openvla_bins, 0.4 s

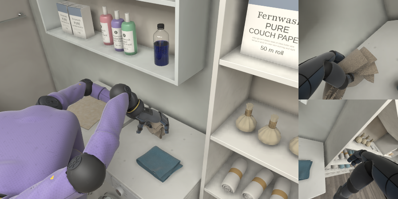R 12 112 930, 5 82 57, 100 -7 1, 83, tips 17 -11 104, 26 92 107, 7 92 107. L 15 151 1461, 14 77 62, -67 53 -51, 11, tips 19 -33 103, 26 -59 107, 7 -59 107. Camera 1062, -5 -82 -57

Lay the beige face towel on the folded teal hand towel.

128 128 128 128 128 128 255 128 128 128 128 128 128 128 128 128 145 162 76 128 129 129 0 128 128 128 128 128 128 128 128 128
